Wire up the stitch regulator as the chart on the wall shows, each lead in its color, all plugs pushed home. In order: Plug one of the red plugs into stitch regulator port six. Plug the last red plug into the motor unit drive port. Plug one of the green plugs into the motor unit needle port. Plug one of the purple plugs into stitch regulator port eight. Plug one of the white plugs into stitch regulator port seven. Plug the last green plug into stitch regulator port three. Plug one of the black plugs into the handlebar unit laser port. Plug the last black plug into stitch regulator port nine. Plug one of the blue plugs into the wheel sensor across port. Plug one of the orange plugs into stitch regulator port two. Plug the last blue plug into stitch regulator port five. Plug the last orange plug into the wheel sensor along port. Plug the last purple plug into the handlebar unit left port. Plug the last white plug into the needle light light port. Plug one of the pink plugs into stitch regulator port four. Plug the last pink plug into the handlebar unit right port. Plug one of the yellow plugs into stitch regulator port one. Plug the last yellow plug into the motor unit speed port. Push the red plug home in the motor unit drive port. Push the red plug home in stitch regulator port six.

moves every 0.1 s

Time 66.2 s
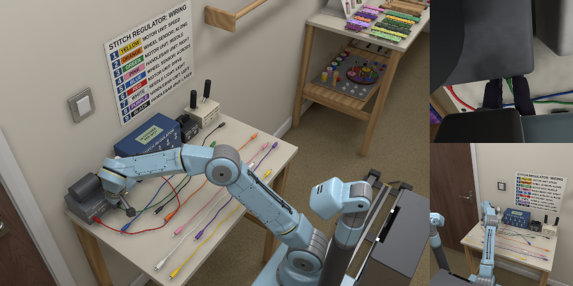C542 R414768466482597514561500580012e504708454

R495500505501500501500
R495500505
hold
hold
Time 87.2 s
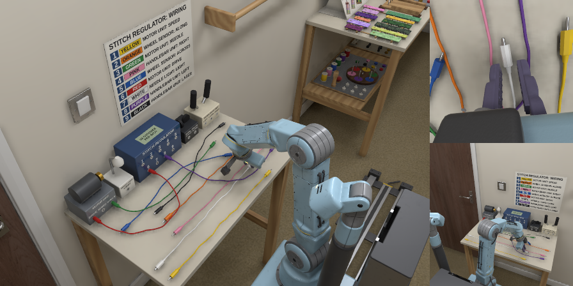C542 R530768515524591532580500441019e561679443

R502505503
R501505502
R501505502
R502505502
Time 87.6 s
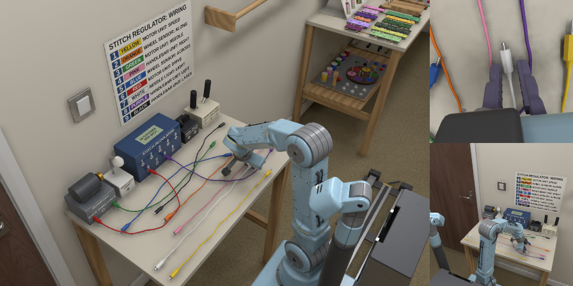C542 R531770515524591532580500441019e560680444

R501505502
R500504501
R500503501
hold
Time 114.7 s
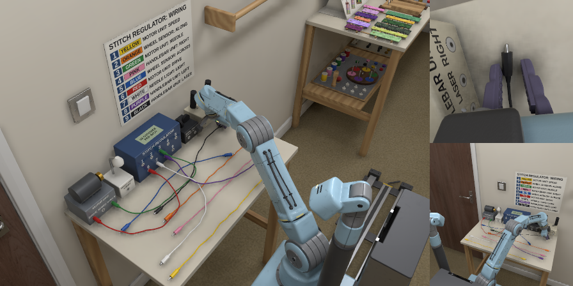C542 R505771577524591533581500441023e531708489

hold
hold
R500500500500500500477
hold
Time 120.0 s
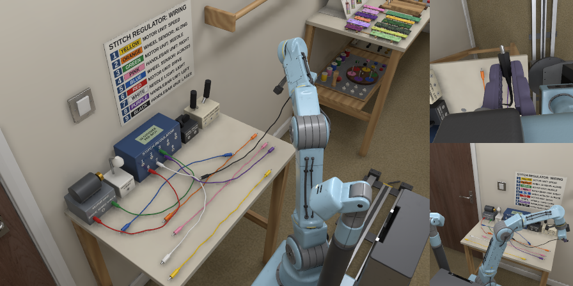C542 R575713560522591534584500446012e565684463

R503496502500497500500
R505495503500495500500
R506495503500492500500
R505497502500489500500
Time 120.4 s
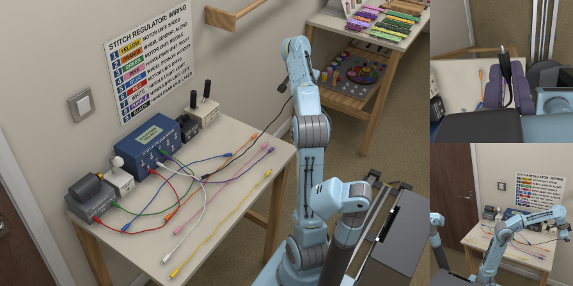C542 R577711561519591536589500454012e566684463

R502502501500487500500
R496514498500486500500
R491527495500485500500
R486536492500484500500
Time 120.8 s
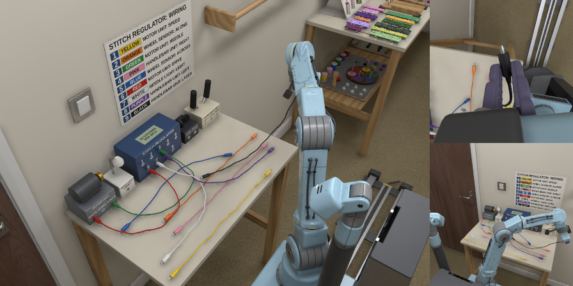C542 R575717560511591539596500473012e568683460

R484539491500485500500
R483540490500485500500
R483539490500485500500
R483534491500484501500
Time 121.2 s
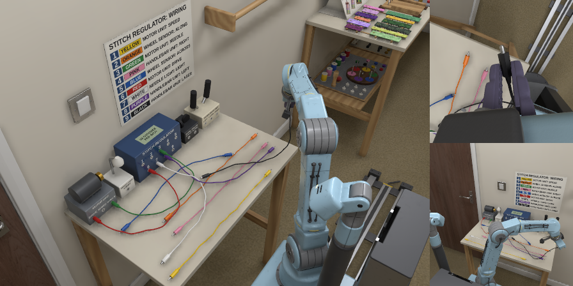C542 R568735556502591541600500496012e569681454

R483526493500484501500
R484521494500483500500
R483519495500483500500
R484516497500484500500
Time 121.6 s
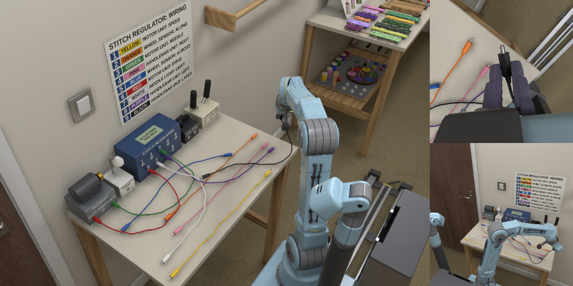C542 R561745554491591540598500522012e569681454

R484514497500484500500
R483512498500483500500
R481512499500483500500
R480512500500484500500
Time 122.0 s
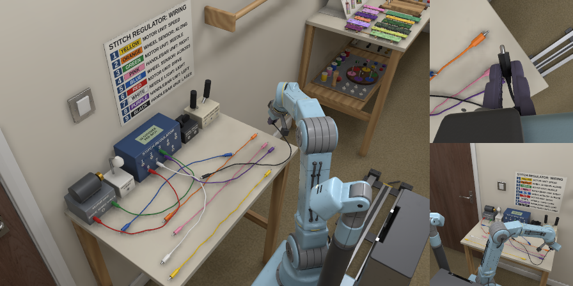C542 R553751553481591536589500546012e569682457

R477512500500483500500
R473513502500483500500
R469514505500484501500
R464513509500486501500e496508523
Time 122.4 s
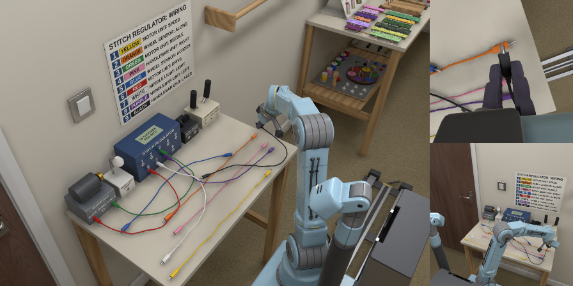C542 R541756555473591530574500567012e567684463

R460512513500488500500
R459511516500490500500
R458511518500492500500
R462510520501495500500
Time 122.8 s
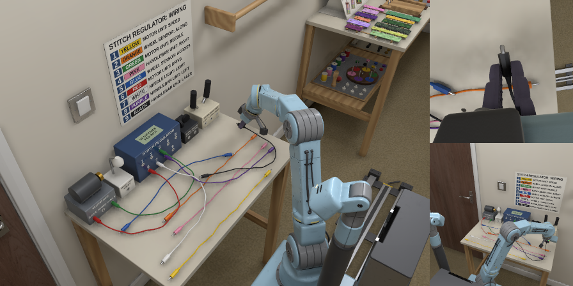C542 R524761562468591525563500578012e563689475

R463510521501497500500
R467510520
R471509519
R477506516
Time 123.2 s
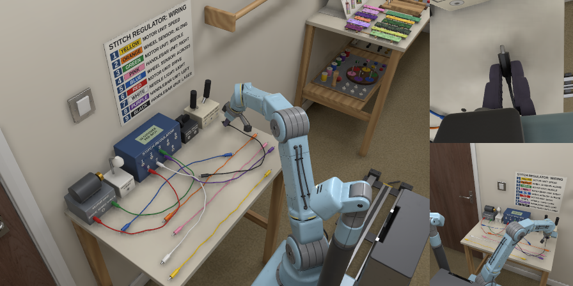C542 R509766571468591525561500580012e555696485

R481505513
R487503509
R492503507
hold
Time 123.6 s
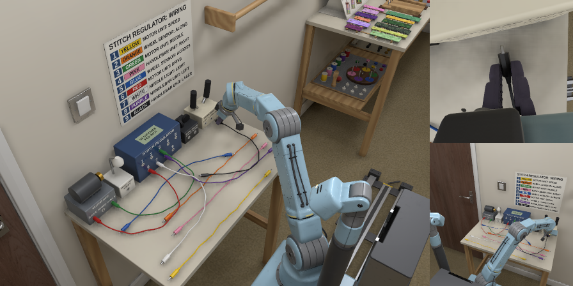C542 R503767575468591525561500579012e551700490

R499501501
hold
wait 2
R499500501
R497500503
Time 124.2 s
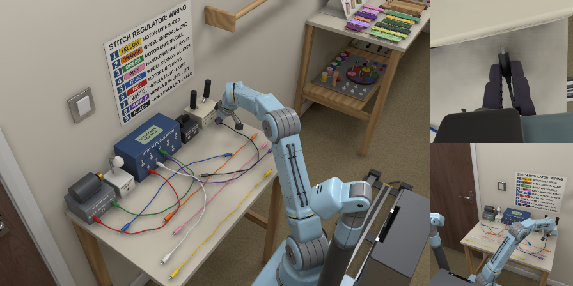C542 R503768576468591525561500579012e551701490

R496500503
R496499503
R496499503
R496500503
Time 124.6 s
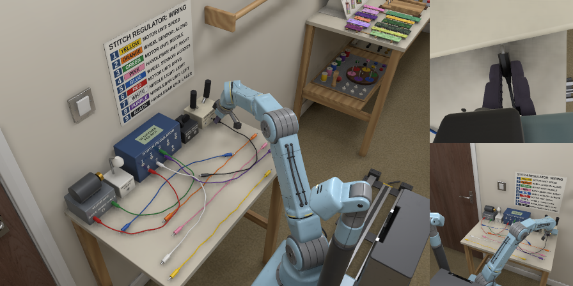C542 R501767577468591525561499579012e549702492

R497500502
R497500502
R497500503
R496500503
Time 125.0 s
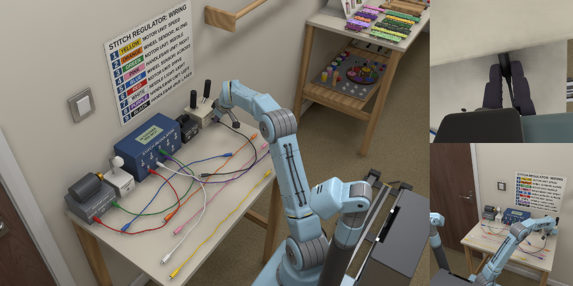C542 R500768578468591525561500579012e549703493

R496500503
R495501504
R495501504
R495501504
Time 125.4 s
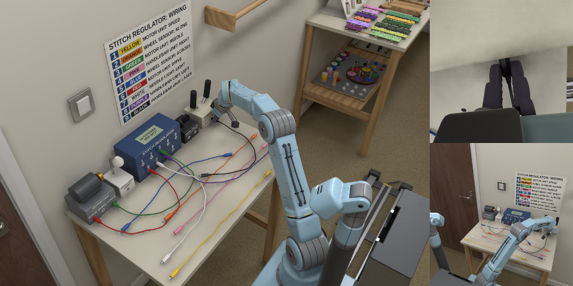C542 R499768579468592525561500579012e548704493

hold
hold
hold
hold
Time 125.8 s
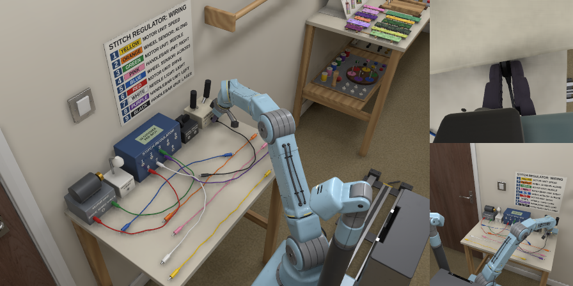C542 R499768579468592525561500579012e548704494

R499500501
hold
R500501500
hold
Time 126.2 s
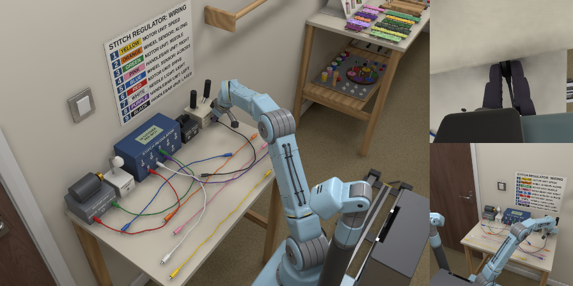C542 R499768579468591525561499579012e548704493

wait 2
R501500500
R502500499
hold
R502500499499500500500
hold
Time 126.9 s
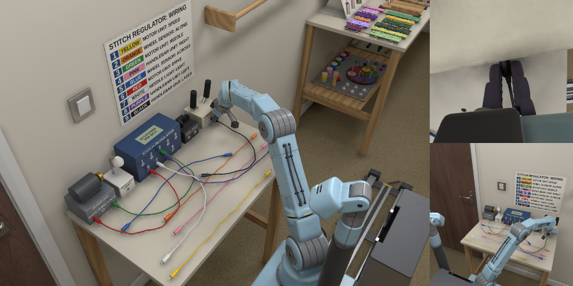C542 R499768579467591525560500580012e548704493

hold
hold
R501500499500500500515
R501500499500500500509
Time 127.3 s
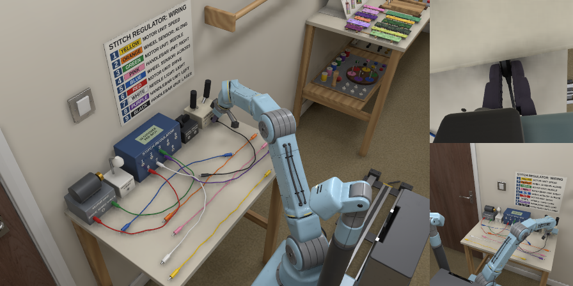C542 R499768579467591525560500580015e548704493

hold
hold
hold
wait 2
R500496499
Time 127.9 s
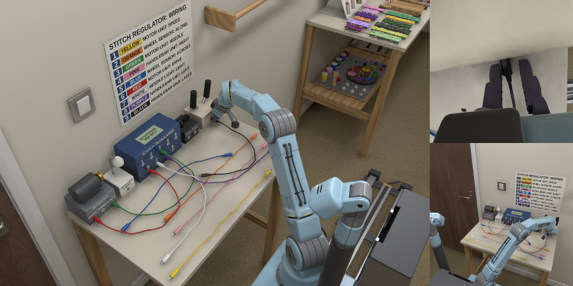C542 R499768579467591525560500580021e548704493

R502492498
R505486496
R507482493
R510479487500499499500
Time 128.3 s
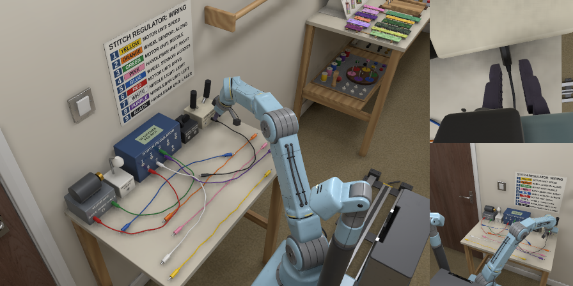C542 R501762577467591525561500580021e550701490

R511478480500497499500
R507481470499493500500
R502485462499490500500
R497488458500488500500
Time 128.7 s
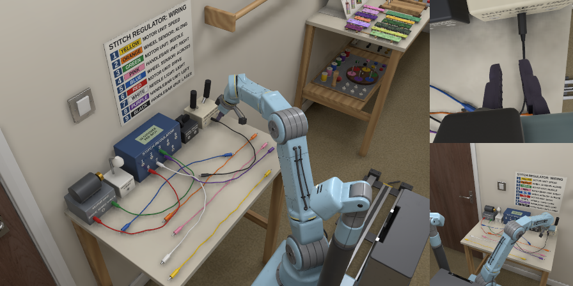C542 R503754564465591521553500585021e555693480

R495490456500487500500
R494493456500487500500
R495496457500487500500
R495499457499487500500
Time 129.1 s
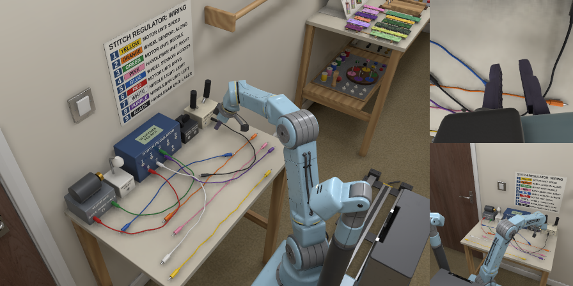C542 R501751545462591515535499594021e559686468

R495501457499487500500
R494505456500487500500
R494508455500486500500
R493510456499486500500
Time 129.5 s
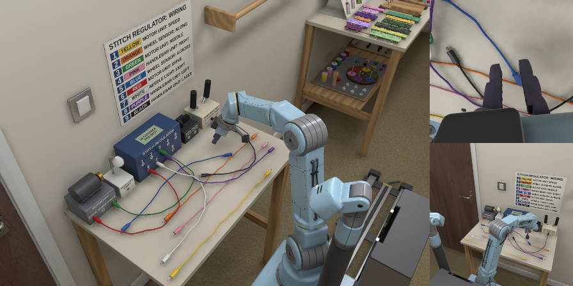C542 R498753526460591507516500599021e561682457

R492512456499487500500
R492513461500488500500
R492513467500489500500
R493511474500491500500
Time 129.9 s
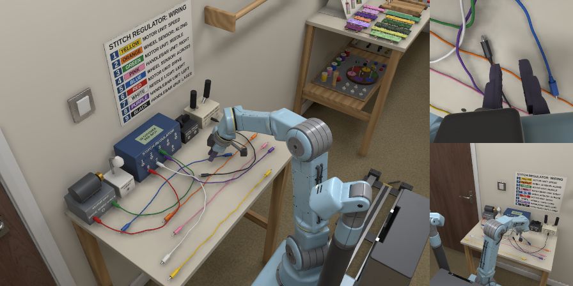C542 R494758509459591499497500600021e562680450

R495510479500493499500
R497507485500495500500
R498505491500497500500
R499502496
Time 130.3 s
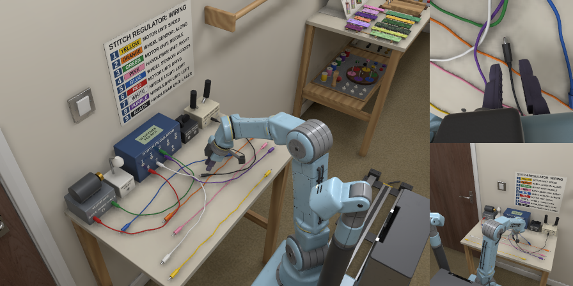C542 R492761502459591496489500599021e562680449

R499501499
hold
hold
R499500500
R498502500
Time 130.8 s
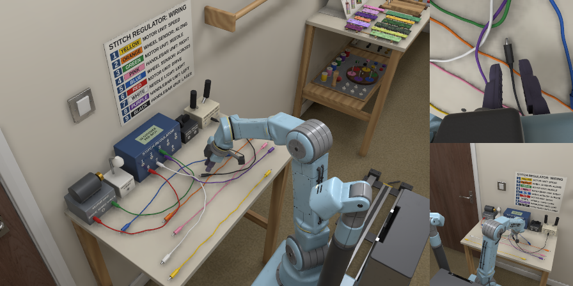C542 R492762502460591496489500599021e562680449

R497503500
R496504500
R496504500
R496504500
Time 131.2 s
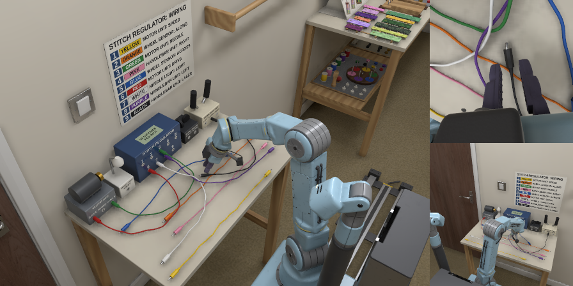C542 R490763502460591496489500599021e561681450

R497505499
R497505500500501500500
R497505500
R497504500
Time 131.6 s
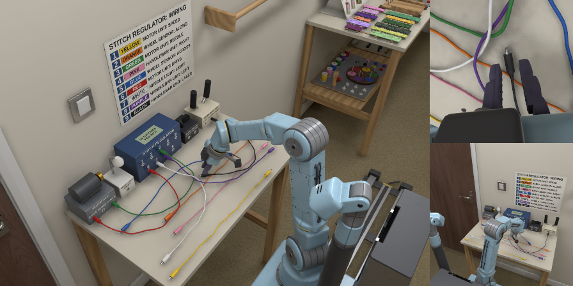C542 R489765502460591496490500600021e560681452

R497504500
R497505500
R497505500
R498505500
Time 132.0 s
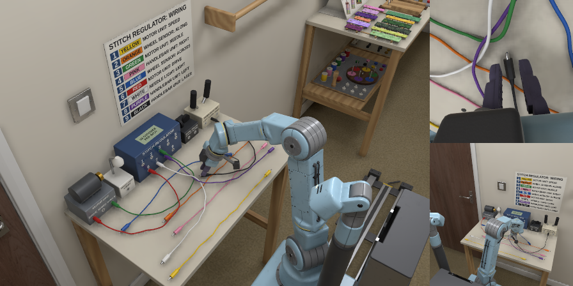C542 R488767502460591496490500600021e559681453

R499506500
R500506500
R500505500
R499505500
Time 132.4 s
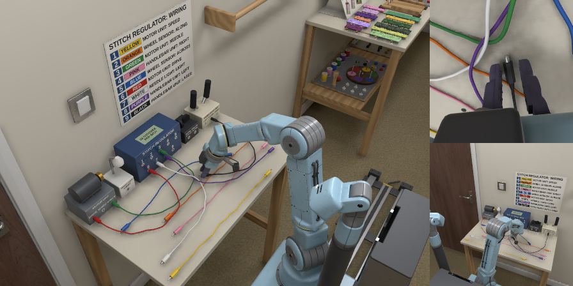C542 R487770502460591496490500600021e558682454

R500505500
R503504501
R505503501
R505502501
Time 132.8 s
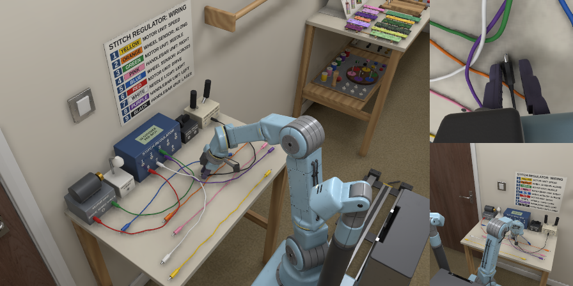C542 R488772502460591496490500600021e558682455

R505500501
R505500501
R503500501
hold
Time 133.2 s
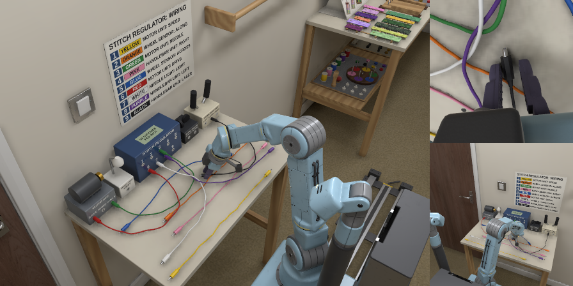C542 R490772502460591496490500600021e559682455

hold
hold
hold
R500500500500500500479
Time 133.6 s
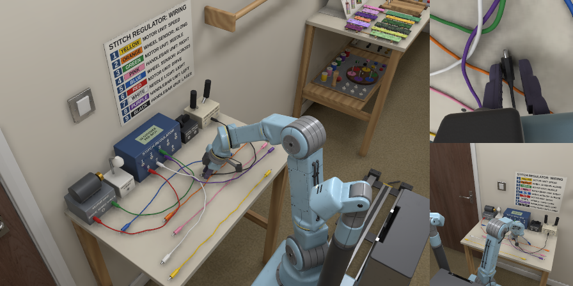C542 R490772502460591496490500600021e559682455

hold
hold
hold
hold
